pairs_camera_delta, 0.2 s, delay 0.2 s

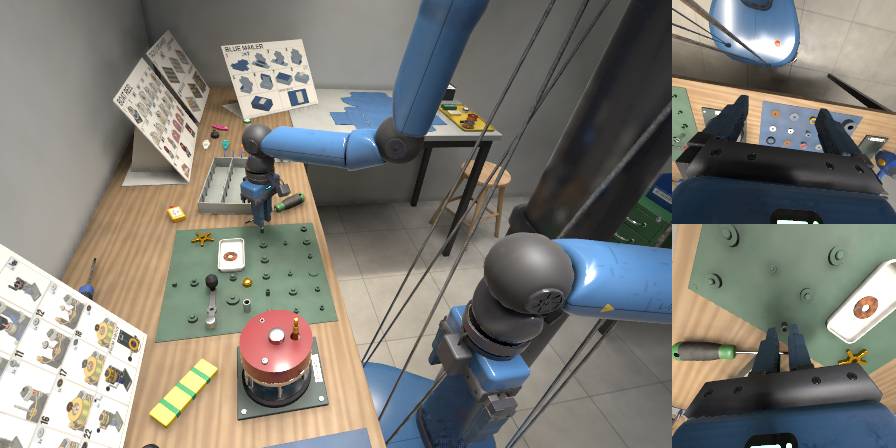R -195 -15 967, -9 79 61, -54 48 -69, 17. L 159 221 481, -9 79 61, 21 61 -76, 94. Base. Camera 645, 9 -79 -61

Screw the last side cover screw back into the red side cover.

R: position x=-2 y=+6 z=+4 rotation rx=+0.2 ry=+0.1 rz=+0.1 | L: position x=+0 y=+0 z=+0
